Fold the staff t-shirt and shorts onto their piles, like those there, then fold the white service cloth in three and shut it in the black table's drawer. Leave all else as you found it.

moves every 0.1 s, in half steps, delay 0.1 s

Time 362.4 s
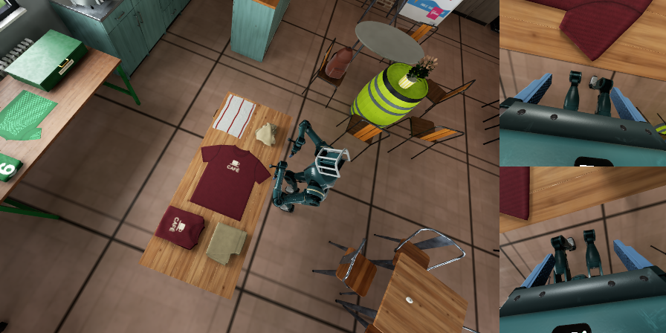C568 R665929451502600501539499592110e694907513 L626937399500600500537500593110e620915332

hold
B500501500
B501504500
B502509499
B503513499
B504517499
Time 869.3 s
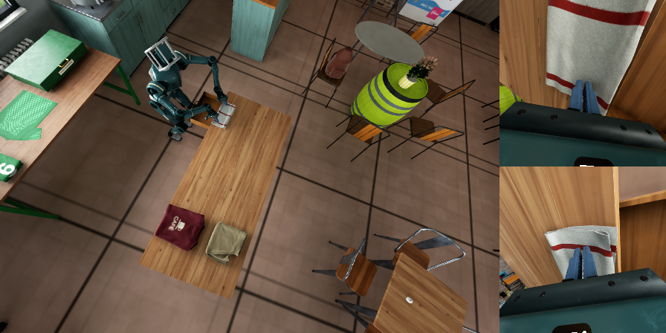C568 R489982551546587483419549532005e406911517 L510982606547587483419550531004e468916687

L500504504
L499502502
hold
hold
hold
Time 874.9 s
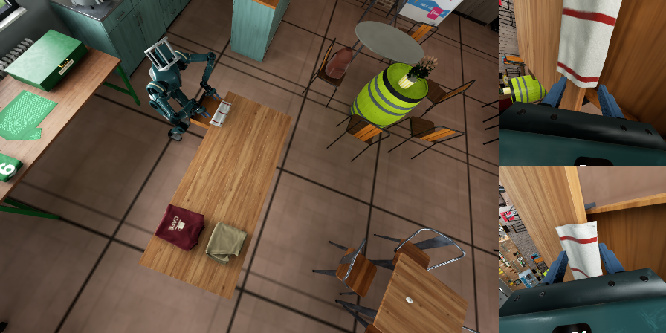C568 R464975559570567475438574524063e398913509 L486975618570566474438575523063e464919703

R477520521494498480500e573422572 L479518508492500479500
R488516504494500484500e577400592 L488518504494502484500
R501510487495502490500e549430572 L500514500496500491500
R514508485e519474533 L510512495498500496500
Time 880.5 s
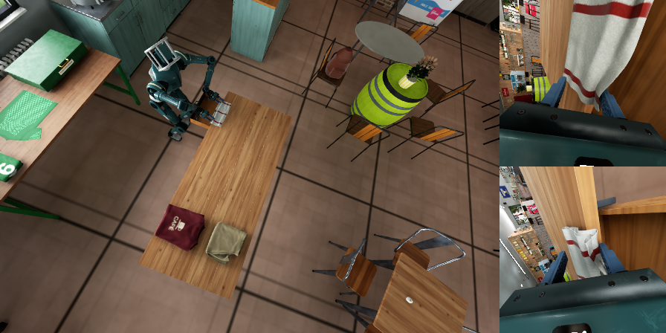C568 R476981555581551472452586518060e414894530 L498982613581550470453586517063e464926698

R466494512504502509500e484506473 L464494515504500509500
R455490514506502513490e479502470 L457488515506500513488
R462480516506502513500e475496468 L460480515508500514500
R474474512506500516497e469492463 L472472511506500516496
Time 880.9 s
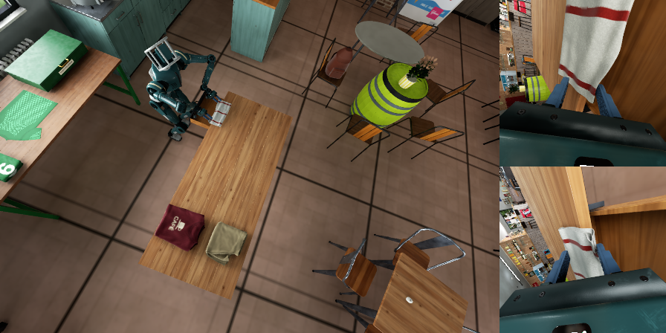C568 R470980557577557472447582521051e411894525 L491980615577556471447583519051e464923700

R496464502506500516500e466490464 L496464502505500515500
R516458494506500513497e469484471 L518460495505500515500
R529468488504500512500e476490478 L531468489506500513500
R535482486505500510500e485500486 L536482485505500510497
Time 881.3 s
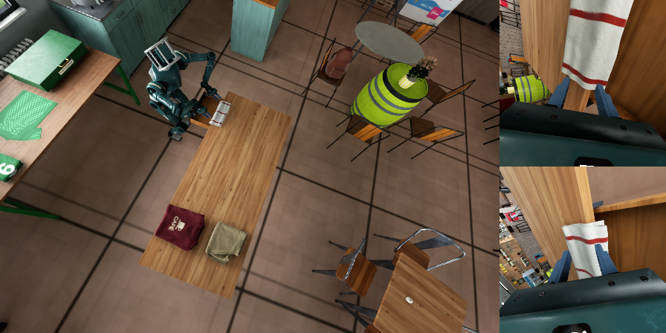C568 R469972557569567474437574525045e405892518 L490972616570567474437574523047e464917702

R540494485504500509500e494504491 L540494485502500508500
R544500483501500506500e505506503 L544500483501500506500
R547504482502500504500e509504508 L547504482501500506500
R548506483502500504496 L550506482501500506500
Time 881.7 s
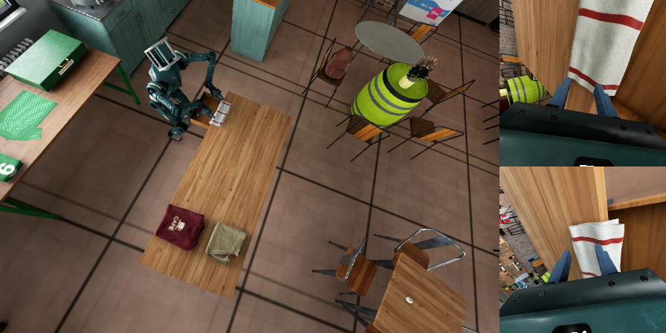C568 R478971554565572476433569527045e403892517 L499971612566571475433570525044e465913700

R548506481501500506500 L548506483502500504500
R546508484501500506500 L546508484502500504503
R544514483 L544514483
R541518484 L541520484500500500494
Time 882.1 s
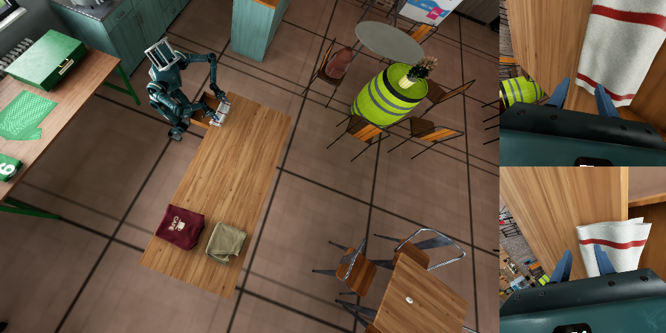C568 R489973550562575477430566528041e406893519 L510973609563574476431567526047e467913695

R532520487 L532520487500500500500
R523516491 L521516492
R510508495 L509508496
L503502499
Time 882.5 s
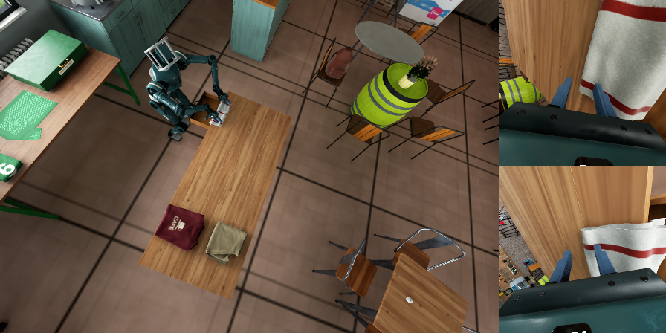C568 R495976547562575477430566528041e409897521 L516977606563574477430567526042e467916690

hold
R500500500 L500500500
hold
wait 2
R500504500 L500504500
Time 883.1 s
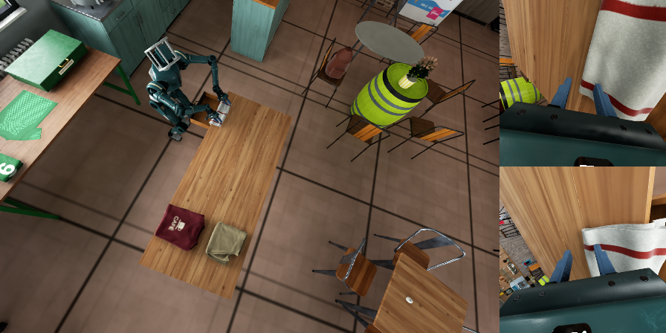C568 R495977547562575477431566528041e409898521 L516977606563574476431567526042e467916690

R500508500 L500508500
R500512500 L500512500
R500512500 L500512500
R500510500 L500510500
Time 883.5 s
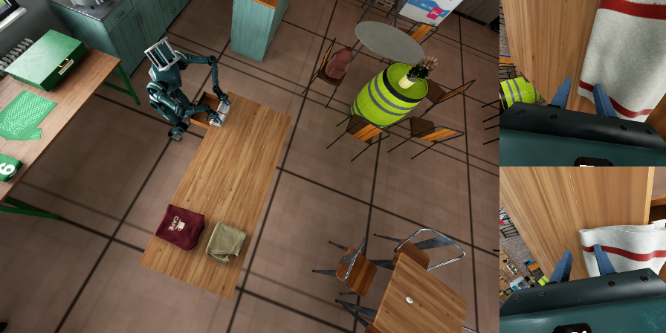C568 R495978547562575477431566528041e409899521 L516979606563574476431567526042e467917690

R500506500 L500506500
R500504500 L500504500
R500504500 L500506500
R501506498
R504506498 L504504498
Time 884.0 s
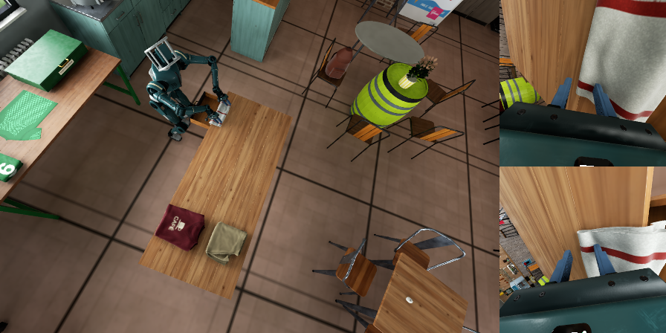C568 R495979547562575477431567528041e410900522 L516980606563574476431568526041e467918690

R509504496 L509504496
R513504494 L512506496
R513504494 L514504497
R513504494 L512504496
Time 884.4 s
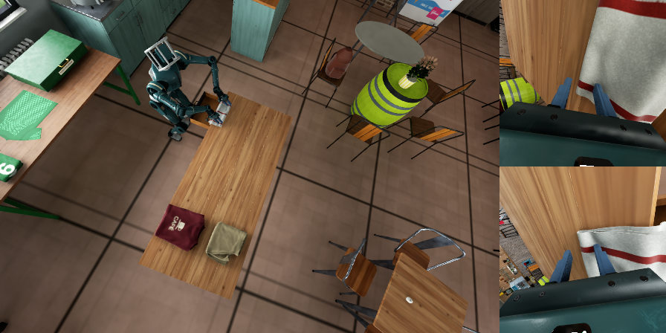C568 R497979546562575477431566528041e410900522 L518980605563574476431567526041e467918689

R515504495 L512504496
R512504496 L512504496
R509504496 L509504496
R507504497 L507504497
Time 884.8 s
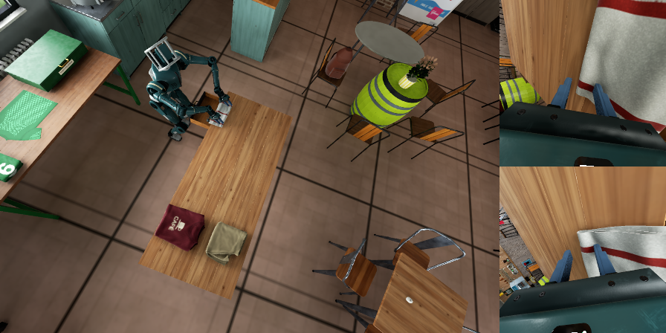C568 R499979546562575477431566528041e411901523 L520980604563574476431567526041e467918688

hold
hold
L502504501
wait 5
L499504502
L496504502
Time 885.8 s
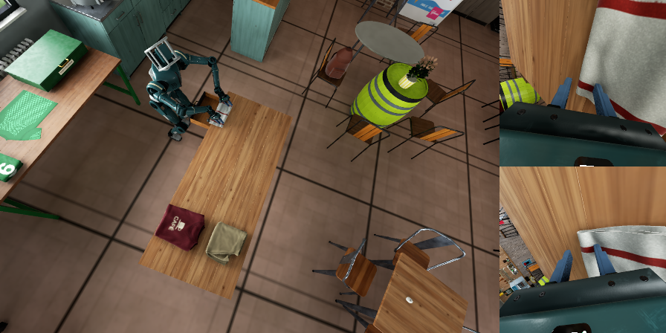C568 R500979545562575477431566528041e411901523 L520980604563574476431567526041e468918687

L495504504
L495506504
L496506502
hold
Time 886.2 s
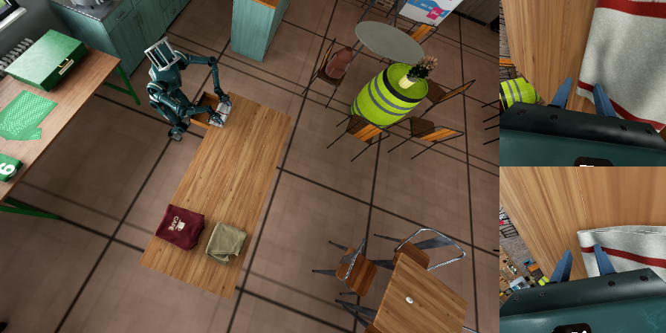C568 R500979545562575477431566528041e411901523 L519980605563574476431568525041e467918688

hold
R494494501 L496494502
R487482506500498500505 L492482505501500503505
R476474511501498498500 L486472508
